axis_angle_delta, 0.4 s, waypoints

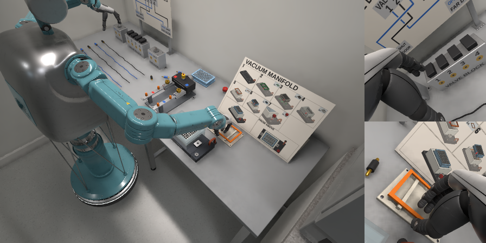R 408 -644 839, 0 0 -100, 99 -12 0, 22, tips 15 28 124, 21 65 125, 4 65 125. L 530 280 1013, 0 0 -100, -100 0 0, 96, tips 15 12 123, 21 -106 124, 4 -106 125. Base. Camera -162 -914 1636, 48 43 -77, 66 -75 -1

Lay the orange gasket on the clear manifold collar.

right position: 0.0 -0.1 -1.2; rotation: -0.39 -0.88 -0.29 0.1; gripper: 1.6; thumb: 0.0 0.3 0.0; index: 0.0 -0.2 0.0; middle: 0.0 -0.2 0.0
left position: 0.0 0.0 0.0
base: 0.0 0.0 0.0
